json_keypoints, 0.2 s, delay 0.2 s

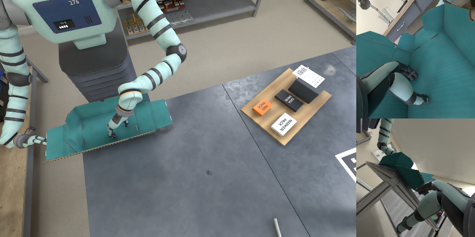R 408 -292 696, 43 73 -53, 28 46 85, 81, tips 13 -11 103, 18 87 105, 3 90 105. L 473 34 775, 0 0 -100, -44 90 0, 49, tips 13 -8 104, 18 -71 105, 3 -70 105. Base. Camera 868 176 1483, -46 14 -88, 31 95 -2
{"right": {"points": [356.0, -378.7, 760.1, 394.2, -314.5, 653.6, 421.9, -268.6, 738.7], "thumb": [12.7, -10.9, 103.1], "index": [17.8, 87.5, 104.8], "middle": [3.1, 89.5, 105.3]}, "left": {"points": [472.9, 34.8, 894.7, 457.9, 65.5, 774.5, 488.1, 3.2, 774.8], "thumb": [12.5, -8.2, 104.3], "index": [17.7, -70.6, 105.2], "middle": [3.5, -69.6, 105.0]}, "base": [0.0, 0.0, 0.000]}

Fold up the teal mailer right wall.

{"right": {"points": [358.5, -381.1, 789.9, 393.0, -316.3, 682.5, 422.0, -269.9, 766.9], "thumb": [12.7, -11.7, 103.0], "index": [17.8, 89.4, 104.6], "middle": [3.2, 89.7, 105.3]}, "left": {"points": [474.0, 35.0, 883.4, 460.6, 60.6, 763.8, 484.4, 11.8, 763.0], "thumb": [13.5, -14.3, 104.3], "index": [17.6, -69.2, 105.2], "middle": [2.9, -70.0, 107.1]}, "base": [0.0, -0.2, 0.000]}
